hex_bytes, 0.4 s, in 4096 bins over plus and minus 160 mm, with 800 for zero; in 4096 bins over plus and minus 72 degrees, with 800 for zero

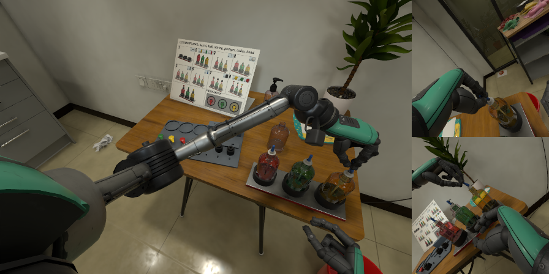R 236 486 159, -51 14 85, 86 0 51, 15, tips 15 32 124, 23 61 125, 6 62 125, -10 40 66, -22 39 60. L 330 369 264, 30 94 -12, -91 33 24, 0, tips 15 -39 124, 24 -49 125, 6 -54 125, -10 -40 64, -22 -39 58. Base. Head 27 39. Camera 1303, -4 71 71, 100 5 0

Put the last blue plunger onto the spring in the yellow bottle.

800800800800800800D7F8008008008008008008008008008008008008008008007F47F181B7647FC7FBFFF800800800800800800800800800800800800800800800800800800800800
